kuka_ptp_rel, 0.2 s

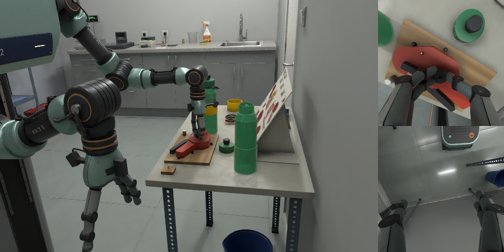R joints 27 0 88 0 -115 -90, 544 -237 163, 0 0 -100, 0 100 0, 126, tips 0 -75 146, 12 74 147, -12 74 147. L joints 12 29 82 29 -95 121, 475 433 64, 0 0 -100, 57 -82 0, 16, tips 0 17 145, 12 -15 146, -12 -16 146. Torso joints 835. Base. Camera 884 -638 536, -36 86 -36, 93 37 -5

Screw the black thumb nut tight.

L: PTP_REL {A1 -0.08, A2 0.00, A3 0.01, A4 -0.01, A5 0.04, A6 -19.86}
L: GRIP(1.0)
